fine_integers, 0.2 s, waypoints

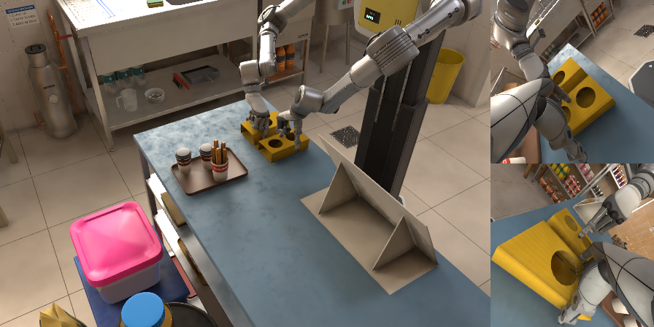R 514 -222 24, 26 -2 -96, 17 99 2, 70, tips 9 -7 133, 16 113 134, 6 47 80, -11 44 71. L 501 -54 71, 13 13 -98, 20 97 15, 70, tips 9 10 133, 16 -106 136, 7 -47 80, -11 -44 71. Base. Camera 1440 805 1055, -49 -58 -66, -76 65 0
51378,-22236,2428,2486,28651,18,7036,929,-684,13291,1649,11276,13400,648,4669,8032,-1067,4354,7100,50071,-5418,7057,3128,29994,2105,6982,879,993,13282,1649,-10559,13567,703,-4660,8009,-1075,-4366,7121,0,0,0

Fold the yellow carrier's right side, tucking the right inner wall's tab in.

51438,-22183,2324,2494,28657,20,5589,1021,-336,13381,1647,11319,13357,643,4653,8025,-1066,4311,7029,50183,-5191,6580,3070,29951,2467,6890,915,914,13281,1647,-10402,13633,705,-4660,8000,-1073,-4368,7127,-2,3,2
